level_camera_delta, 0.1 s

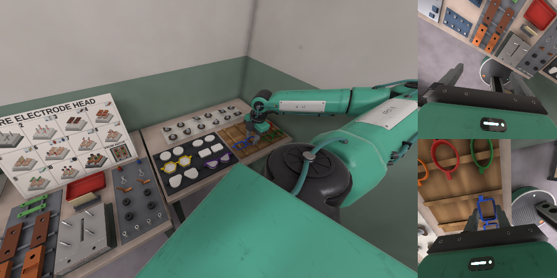R 208 529 520, 1 100 0, 50 0 -87, 39. L -485 289 7, 0 100 0, 65 0 76, 110. Base. Head -49 45. Camera 581, 0 71 70, 100 0 0

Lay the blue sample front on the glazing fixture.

R445494494500500500491 L498501501500500500500 B500500500
